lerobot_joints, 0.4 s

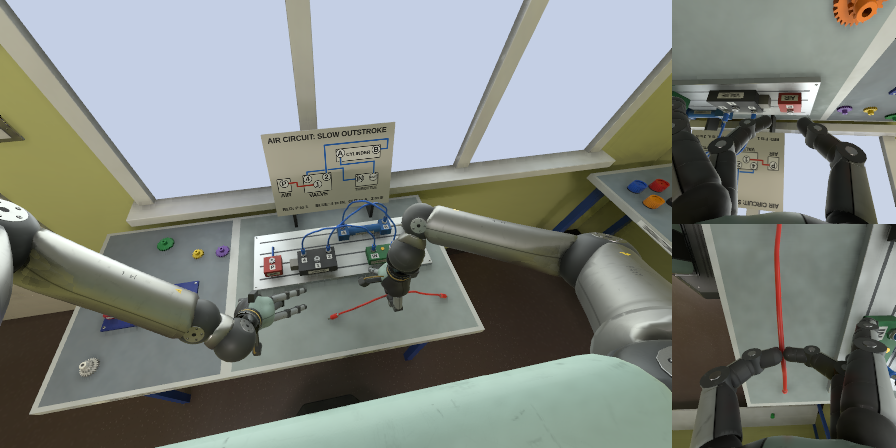R joints 46 46 -73 106 -80 -34 138, 416 -218 114, 4 1 -100, 100 6 4, 0, tips 0 -11 130, 23 87 141, 0 7 132, -23 82 143. L joints 84 26 -147 119 -1 -67 43, 457 120 138, 66 -12 -75, 17 98 0, 29, tips 0 24 145, 23 -102 129, 0 -22 146, -23 -102 129. Torso joints 925. Base. Camera 130 -14 845, 61 -11 -79, -18 -98 0
{"right_j1.pos": 46.0, "right_j2.pos": 46.2, "right_j3.pos": -72.8, "right_j4.pos": 106.3, "right_j5.pos": -79.8, "right_j6.pos": -34.0, "right_j7.pos": 138.5, "right_grip.pos": 0, "right_thumb_x.pos": 0.0, "right_thumb_y.pos": -11.2, "right_thumb_z.pos": 129.6, "right_index_x.pos": 23.0, "right_index_y.pos": 86.8, "right_index_z.pos": 141.4, "right_middle_x.pos": 0.0, "right_middle_y.pos": 6.7, "right_middle_z.pos": 131.6, "right_ring_x.pos": -23.0, "right_ring_y.pos": 82.4, "right_ring_z.pos": 143.2, "left_j1.pos": 84.0, "left_j2.pos": 26.0, "left_j3.pos": -147.0, "left_j4.pos": 119.3, "left_j5.pos": -1.3, "left_j6.pos": -66.8, "left_j7.pos": 43.2, "left_grip.pos": 23, "left_thumb_x.pos": 0.0, "left_thumb_y.pos": 24.5, "left_thumb_z.pos": 144.7, "left_index_x.pos": 23.0, "left_index_y.pos": -102.4, "left_index_z.pos": 129.0, "left_middle_x.pos": 0.0, "left_middle_y.pos": -22.3, "left_middle_z.pos": 146.5, "left_ring_x.pos": -23.0, "left_ring_y.pos": -102.4, "left_ring_z.pos": 129.5, "t1.pos": 925.4, "forward.pos": 0.0, "left.pos": 0.0, "turn_left.pos": 0.0}

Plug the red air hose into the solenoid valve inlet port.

{"right_j1.pos": 55.3, "right_j2.pos": 49.4, "right_j3.pos": -80.6, "right_j4.pos": 113.5, "right_j5.pos": -78.4, "right_j6.pos": -31.2, "right_j7.pos": 141.1, "right_grip.pos": 0, "right_thumb_x.pos": 0.0, "right_thumb_y.pos": -7.2, "right_thumb_z.pos": 126.9, "right_index_x.pos": 23.0, "right_index_y.pos": 91.2, "right_index_z.pos": 138.2, "right_middle_x.pos": 0.0, "right_middle_y.pos": -0.1, "right_middle_z.pos": 127.0, "right_ring_x.pos": -23.0, "right_ring_y.pos": 82.3, "right_ring_z.pos": 143.3, "left_j1.pos": 83.9, "left_j2.pos": 25.8, "left_j3.pos": -147.1, "left_j4.pos": 119.2, "left_j5.pos": -1.1, "left_j6.pos": -66.7, "left_j7.pos": 43.2, "left_grip.pos": 23, "left_thumb_x.pos": 0.0, "left_thumb_y.pos": 24.4, "left_thumb_z.pos": 144.8, "left_index_x.pos": 23.0, "left_index_y.pos": -102.5, "left_index_z.pos": 128.9, "left_middle_x.pos": 0.0, "left_middle_y.pos": -22.3, "left_middle_z.pos": 146.0, "left_ring_x.pos": -23.0, "left_ring_y.pos": -102.8, "left_ring_z.pos": 129.3, "t1.pos": 926.5, "forward.pos": 0.0, "left.pos": 0.0, "turn_left.pos": 0.0}
